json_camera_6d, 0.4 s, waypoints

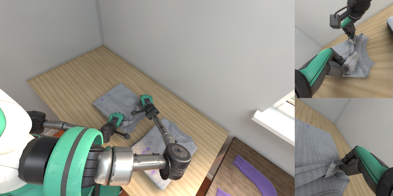R -36 35 1024, -17 25 95, -16 -96 23, 0, tips 17 38 124, 22 51 126, 4 48 125, -12 47 122, -28 48 109. L -164 151 922, -3 35 94, -26 90 -35, 0, tips 16 -37 125, 22 -53 126, 1 -51 127, -12 -47 122, -28 -49 109. Base. Camera 887, 11 -60 -79
{"right": {"position": [-0.036, 0.035, 1.024], "rotation": [-0.973, 0.111, -0.202, -0.157, -0.961, 0.229], "gripper": 0.000, "thumb": [0.017, 0.038, 0.124], "index": [0.022, 0.051, 0.126], "middle": [0.004, 0.048, 0.125], "ring": [-0.012, 0.047, 0.122], "little": [-0.028, 0.048, 0.109]}, "left": {"position": [-0.164, 0.151, 0.922], "rotation": [0.965, 0.254, -0.063, -0.259, 0.902, -0.346], "gripper": 0.000, "thumb": [0.016, -0.037, 0.125], "index": [0.022, -0.053, 0.126], "middle": [0.001, -0.051, 0.127], "ring": [-0.012, -0.047, 0.122], "little": [-0.028, -0.049, 0.109]}, "base": [0.000, 0.000, 0.000]}

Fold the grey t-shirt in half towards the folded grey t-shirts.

{"right": {"position": [-0.031, 0.039, 1.034], "rotation": [-0.973, 0.111, -0.201, -0.157, -0.961, 0.229], "gripper": 0.012, "thumb": [0.016, 0.025, 0.124], "index": [0.022, 0.070, 0.126], "middle": [0.004, 0.067, 0.126], "ring": [-0.014, 0.071, 0.123], "little": [-0.029, 0.073, 0.111]}, "left": {"position": [-0.164, 0.160, 0.929], "rotation": [0.962, 0.263, -0.071, -0.271, 0.898, -0.345], "gripper": 0.013, "thumb": [0.015, -0.025, 0.124], "index": [0.021, -0.070, 0.126], "middle": [0.002, -0.071, 0.126], "ring": [-0.014, -0.073, 0.124], "little": [-0.029, -0.073, 0.111]}, "base": [0.000, 0.000, 0.000]}
